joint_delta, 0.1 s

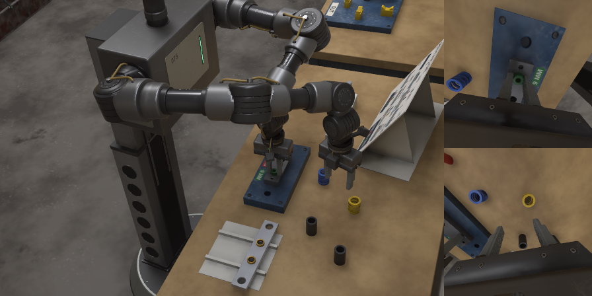R joints 100 -4 -118 58 -70 23 -101, 622 -48 131, 0 1 -100, 96 -27 0, 62. L joints 96 -7 -113 102 -66 1 113, 408 -22 66, 0 0 -100, -100 -8 0, 21. Torso joints 794. Base. Camera 967 -1171 1304, -41 63 -66, 88 47 -10

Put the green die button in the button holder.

R500499500499500501499484 L499500499499501500499523 B500500500
